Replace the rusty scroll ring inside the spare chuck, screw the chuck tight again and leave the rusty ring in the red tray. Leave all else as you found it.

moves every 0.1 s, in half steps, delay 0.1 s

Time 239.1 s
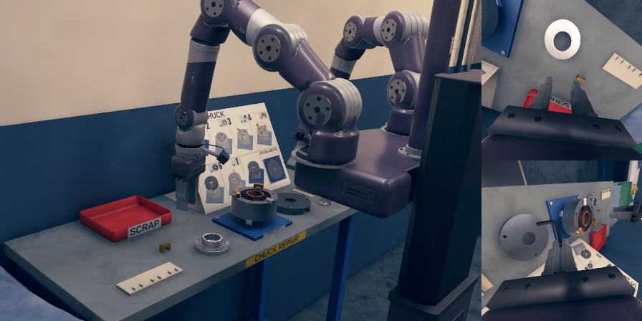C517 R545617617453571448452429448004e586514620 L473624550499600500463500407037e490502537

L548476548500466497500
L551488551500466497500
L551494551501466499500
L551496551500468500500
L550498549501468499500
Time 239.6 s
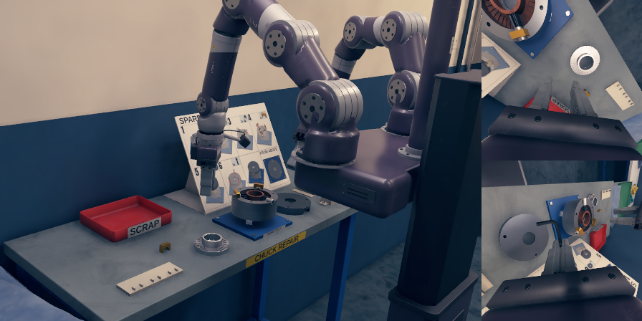C517 R545617618453571448452429448004e586514620 L486620563500600500492500400037e501497545

L551500548501466499500
L551502548501468499500
L551502551501470499500
L547508549501472499500
L541512544501478499500
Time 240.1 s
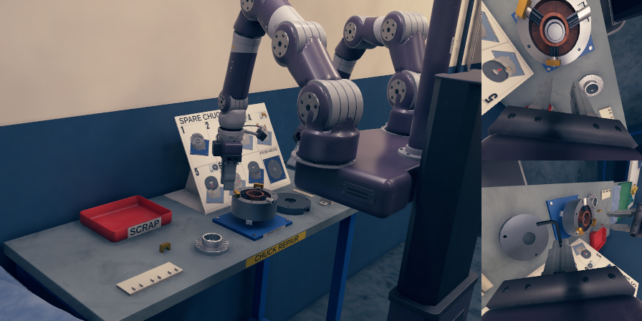C517 R545617618453571448452429448004e586514620 L499620576500600499521499402037e511498553

L529516531501486499500
L519516518501492501500
L510512507501496501500
L504508502
L500504497501500499500
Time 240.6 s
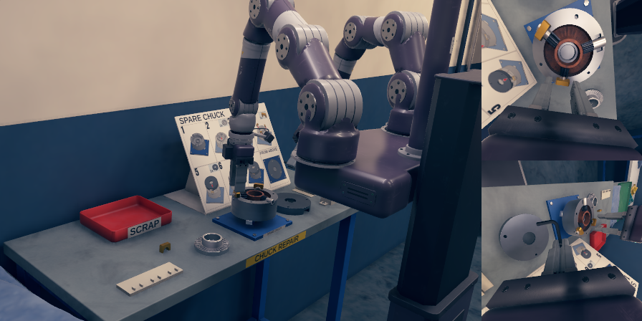C517 R545617618452571448452429448004e586514620 L504624582499600500530500405037e516502559

L500500497
hold
hold
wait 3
L499498496
hold
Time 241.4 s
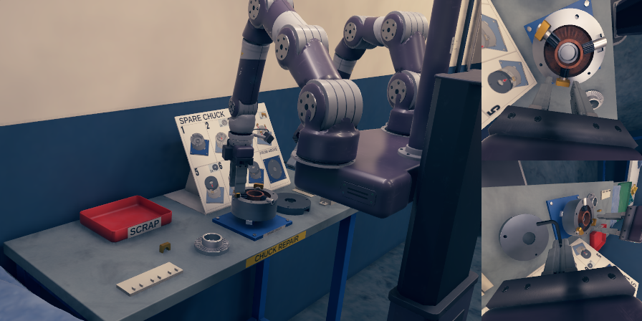C517 R545617618452571448452429448004e586514620 L504624582500600500530500405037e516502559

hold
hold
L502504496
L500508494
L500510494
L500508494
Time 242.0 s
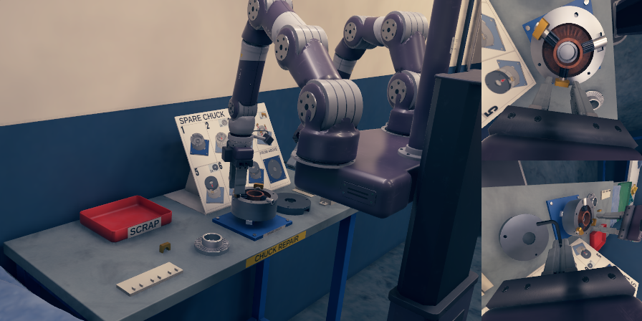C517 R545617618452571448452429448004e586514620 L504626582500600500530500405037e515503559

L502508496
L502510496500500500503
L500510497
L500508497500500500495
hold
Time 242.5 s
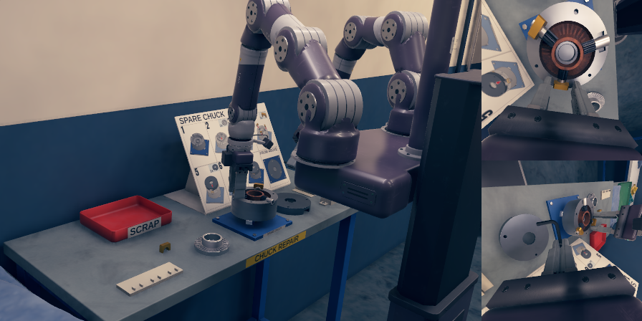C517 R545617618452571448452429448004e586514620 L504629581500600500530500405038e515505561

hold
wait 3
L499500499500500500495
hold
L500498497501500501495
hold
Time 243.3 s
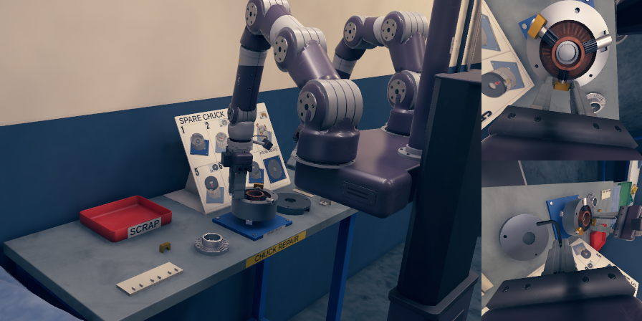C517 R545617618452571448452429448004e586514620 L504629582500600500530500405035e514506561

hold
hold
L501498499500500500495
hold
L500500497500500500495
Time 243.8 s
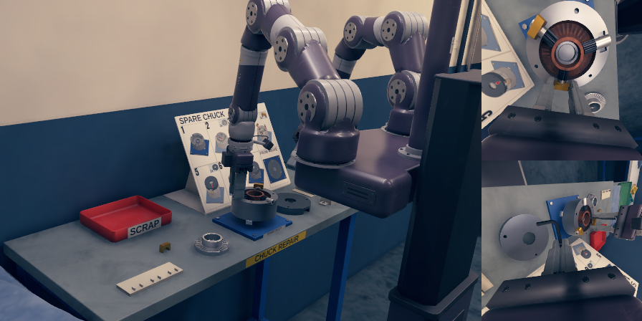C517 R545617618452571448452429448004e586514620 L504629582499600500530500405027e515506561

L500500497501500499495
hold
L500500497500500500495
hold
hold
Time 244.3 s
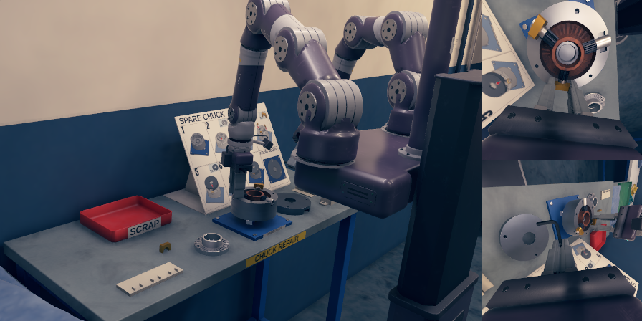C517 R545617618452571448452429448004e586514620 L504629582500600500530500405027e514506561

L500496497
L500494497500500500504
L500492497
L500492497
L500490497
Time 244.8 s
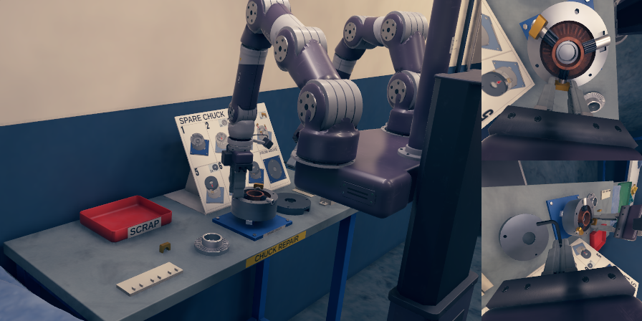C517 R545617618452571448452429448004e586514620 L504628582500600500530500405027e515505560

L502490496
L502486496
L500482497
L501480499
L501482499
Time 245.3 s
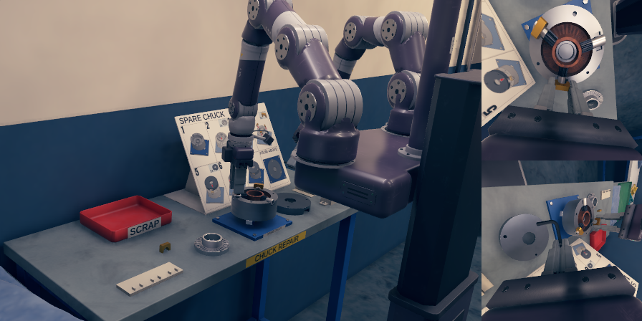C517 R545617618452571448452429448004e586514620 L504625581500600500530500405027e515503559

L501488499
hold
hold
hold
L492494488500504500500
L482490475500510500500
